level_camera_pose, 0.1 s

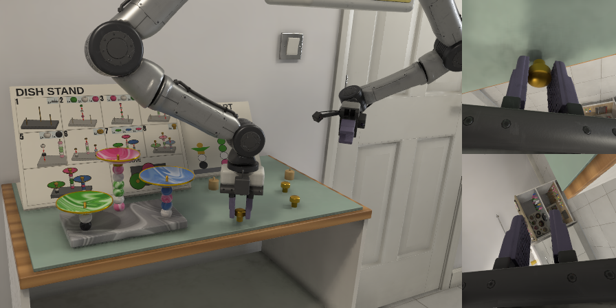R 352 334 1342, -26 44 -86, 13 90 42, 26. L 45 440 1006, 0 100 0, 100 0 -3, 25. Base. Camera 1304, 2 29 96, 100 -5 0
R588583585474544414513590542026 L511610501500600500600500497025 B500500500

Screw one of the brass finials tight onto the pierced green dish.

L507602500500600500600500505001
